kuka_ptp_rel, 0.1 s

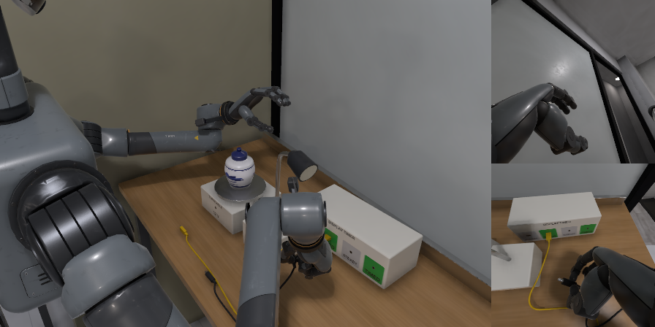R joints 11 48 -29 129 43 -83 90, 470 -137 100, -22 56 -80, 79 -38 -49, 0, tips 16 35 107, 25 55 110, 6 45 64, -14 43 57. L joints 25 42 -28 73 -6 53 85, 640 161 277, 25 -95 -20, -43 8 -90, 57, tips 17 -10 124, 27 -83 125, 6 -84 125, -16 -84 121. Torso joints 660. Base. Camera 13 -675 766, 46 72 -52, 83 -55 -2

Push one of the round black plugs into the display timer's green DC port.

R: PTP_REL {A1 1.15, A2 -0.50, A3 1.48, A4 -2.74, A5 2.58, A6 -1.22, A7 1.06}
L: PTP_REL {A1 2.22, A2 0.22, A3 -2.00, A4 -1.29, A5 -1.95, A6 -1.70, A7 -0.28}
L: GRIP(57.0)
